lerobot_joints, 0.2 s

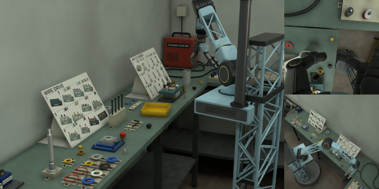R joints 32 45 -29 79 22 62 102, 567 -598 132, -1 0 -100, -97 -23 1, 27, tips 0 -26 157, 30 125 156, 0 24 160, -30 118 163. Torso joints 480. Base. Camera -812 2098 809, 55 -78 -28, -82 -57 -1
{"j1.pos": 31.9, "j2.pos": 45.5, "j3.pos": -29.1, "j4.pos": 78.8, "j5.pos": 22.4, "j6.pos": 61.7, "j7.pos": 102.3, "grip.pos": 18, "thumb_x.pos": 0.0, "thumb_y.pos": -26.0, "thumb_z.pos": 157.3, "index_x.pos": 30.3, "index_y.pos": 125.3, "index_z.pos": 156.4, "middle_x.pos": 0.0, "middle_y.pos": 24.1, "middle_z.pos": 160.1, "ring_x.pos": -30.3, "ring_y.pos": 118.2, "ring_z.pos": 162.6, "t1.pos": 480.0, "forward.pos": 0.0, "left.pos": 0.0, "turn_left.pos": 0.0}

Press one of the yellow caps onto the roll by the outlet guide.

{"j1.pos": 34.4, "j2.pos": 49.4, "j3.pos": -28.1, "j4.pos": 76.5, "j5.pos": 24.4, "j6.pos": 60.0, "j7.pos": 101.6, "grip.pos": 18, "thumb_x.pos": 0.0, "thumb_y.pos": -26.4, "thumb_z.pos": 157.8, "index_x.pos": 30.3, "index_y.pos": 124.7, "index_z.pos": 157.0, "middle_x.pos": 0.0, "middle_y.pos": 24.3, "middle_z.pos": 160.5, "ring_x.pos": -30.3, "ring_y.pos": 123.5, "ring_z.pos": 157.9, "t1.pos": 480.0, "forward.pos": 0.0, "left.pos": -0.1, "turn_left.pos": 0.0}
